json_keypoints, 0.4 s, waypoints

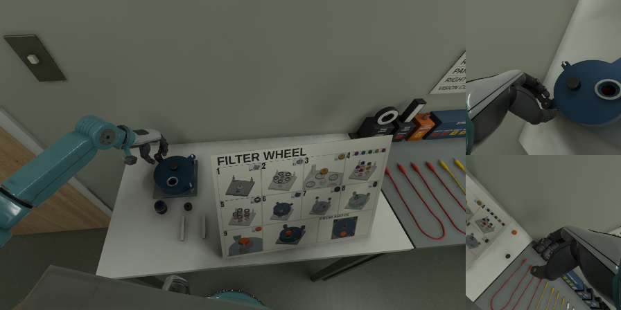R 467 -438 343, 0 0 -100, 92 39 0, 34, tips 15 22 125, 24 72 125, 6 71 125. L 495 336 67, -1 0 -100, -94 35 1, 28, tips 16 -25 124, 25 -69 126, 6 -67 125. Base. Head 10 52. Camera 121 14 620, 60 11 -79, 18 -98 0
{"right": {"points": [467.0, -438.8, 463.1, 442.1, -448.9, 343.0, 492.4, -427.8, 343.2], "thumb": [15.2, 22.0, 124.6], "index": [24.2, 71.7, 125.5], "middle": [6.1, 71.2, 125.2]}, "left": {"points": [496.3, 335.8, 186.8, 473.0, 344.6, 67.0, 517.6, 327.8, 66.6], "thumb": [15.9, -25.4, 124.4], "index": [24.6, -68.9, 125.7], "middle": [6.4, -67.2, 125.1]}, "base": [0.0, 0.0, 0.000], "head": [0.181, 0.909]}

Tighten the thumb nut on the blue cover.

{"right": {"points": [467.3, -438.7, 463.1, 442.4, -448.9, 343.1, 492.7, -427.8, 343.2], "thumb": [15.4, 22.1, 124.3], "index": [23.8, 71.6, 125.2], "middle": [6.2, 71.0, 125.2]}, "left": {"points": [496.6, 335.5, 186.8, 475.6, 324.0, 66.8, 517.0, 347.4, 66.8], "thumb": [14.8, -25.4, 124.4], "index": [23.6, -68.4, 125.7], "middle": [6.3, -67.6, 125.1]}}
